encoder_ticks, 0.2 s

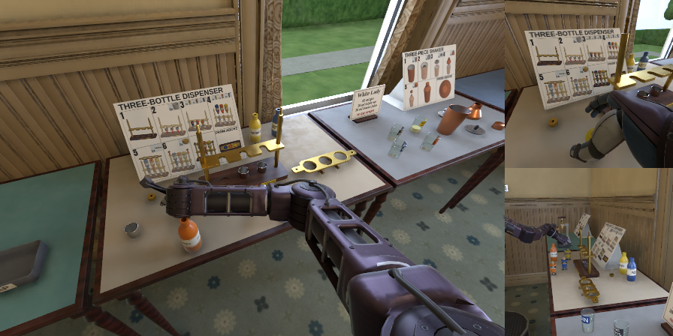R joints 60 21 -77 93 15 -74 130, 601 24 124, 40 52 -75, 76 -65 -5, 56, tips 12 5 104, 20 74 106, 5 73 105, -8 33 56, -17 32 50. Torso joints 649. Base. Head -23 43. Camera 128 -34 616, 67 -28 -68, -39 -92 0
2732,2285,1170,3110,2213,1208,3528,56,12,5,104,20,74,106,5,73,105,-8,33,56,-17,32,50,649,0,0,2048,1789,2538

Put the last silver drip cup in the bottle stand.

2708,2193,1143,3050,2144,1214,3563,56,13,5,104,20,74,106,5,74,105,-8,33,55,-17,32,50,650,0,0,2048,1789,2538
